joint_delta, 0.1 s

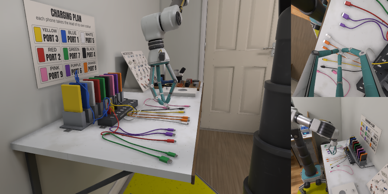R joints 79 45 -125 120 69 -58 87, 366 -154 81, -17 4 -98, 98 -9 -17, 13, tips 0 -9 200, 12 8 201, -13 8 201. Torso joints 520. Base. Camera 214 562 286, 30 -92 -25, -95 -30 -2

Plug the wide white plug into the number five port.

R470573508528320500530487t500499500i489499497m510499497 B500500500
